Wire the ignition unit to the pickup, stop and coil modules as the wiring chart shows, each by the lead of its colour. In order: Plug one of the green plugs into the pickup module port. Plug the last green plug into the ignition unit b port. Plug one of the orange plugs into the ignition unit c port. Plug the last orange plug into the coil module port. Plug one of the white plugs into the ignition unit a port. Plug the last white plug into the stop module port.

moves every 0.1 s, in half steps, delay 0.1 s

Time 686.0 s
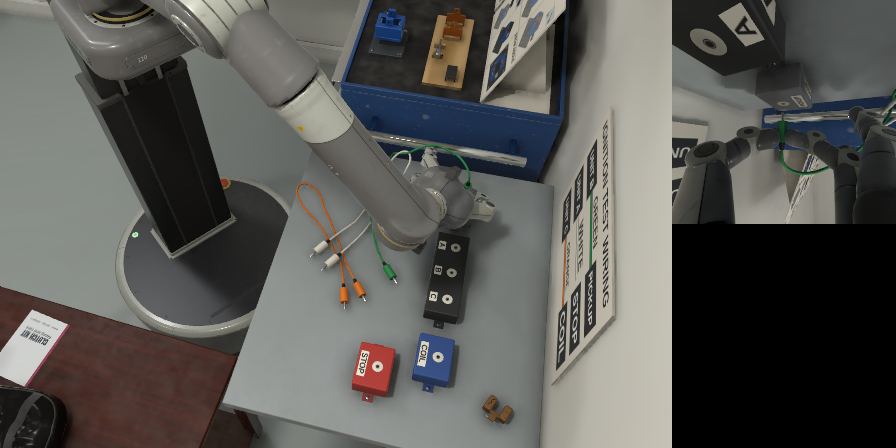C557 R559726415549559563422499562006t500482659i530593676m500512662r470593677e464615403

R500514500
R500512500
R500506500
hold
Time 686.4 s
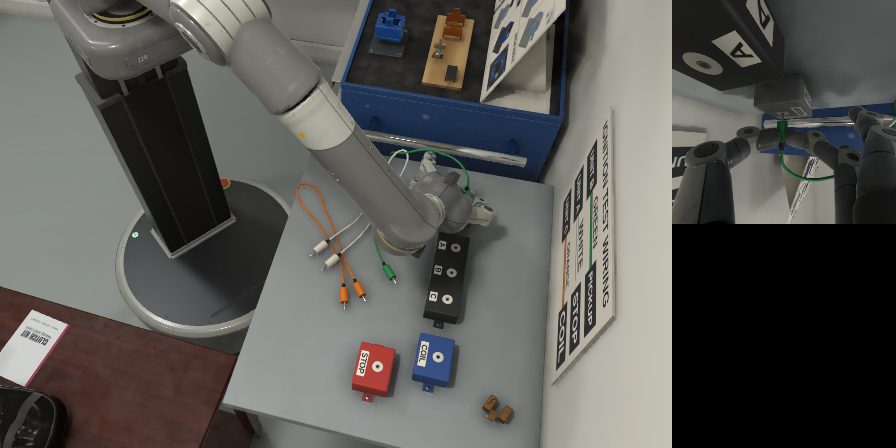C557 R559729415549559564422498562006t500482659i530593676m500512662r470593677e465617403

Rt500512494i500501500m500482489r500501499
Rt500513492m500479487
R500502500t500516490i500501500m500476483
R501506502t500517489m500473481
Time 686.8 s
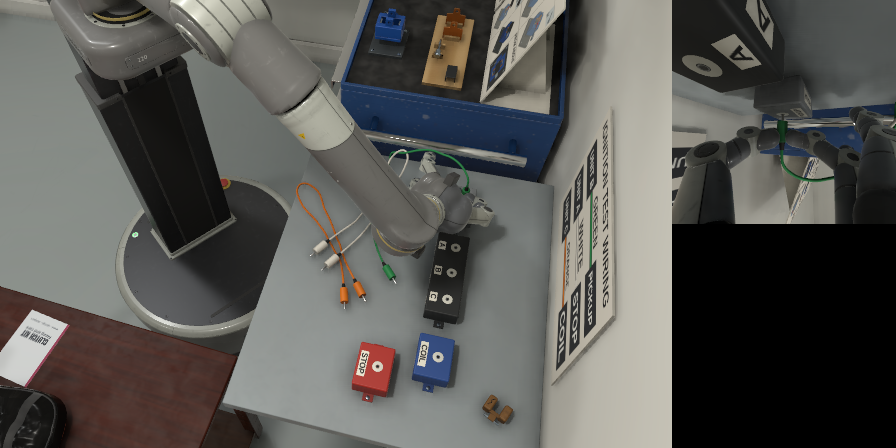C557 R559730415549560563422499562006t500482659i530594676m500512662r470594676e465617403

R501510502t500520487m500470478
R501514502
R501514502
R500516500
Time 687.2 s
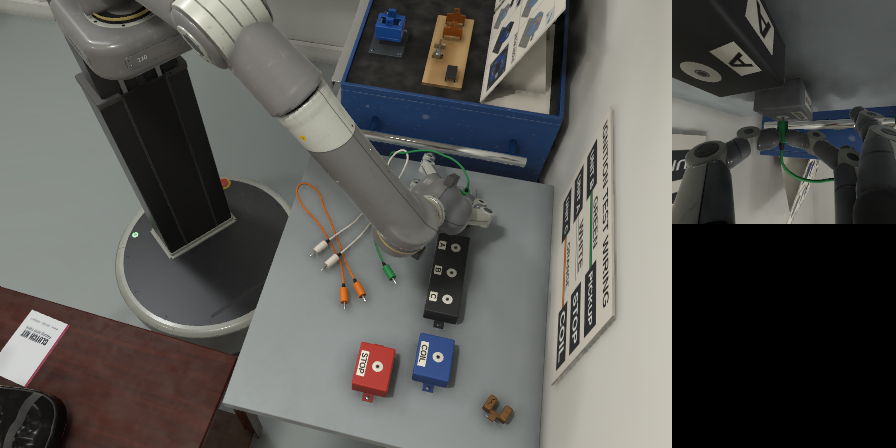C557 R560731415549559563422499562006t500483659i530595676m500512662r470594676e465618403

R500518500
R500520500
R500520500
hold
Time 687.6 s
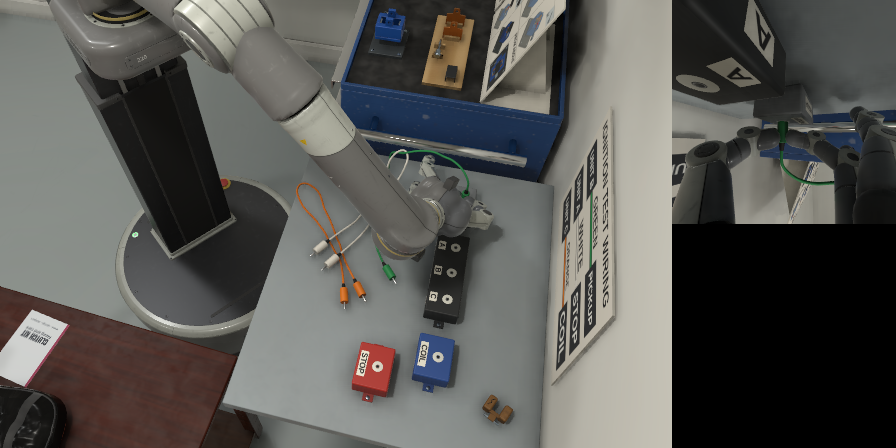C557 R560732415550559564422499562006t500483659i530595676m500512662r470594676e465620403

R501514502500500503500
hold
hold
R500506500
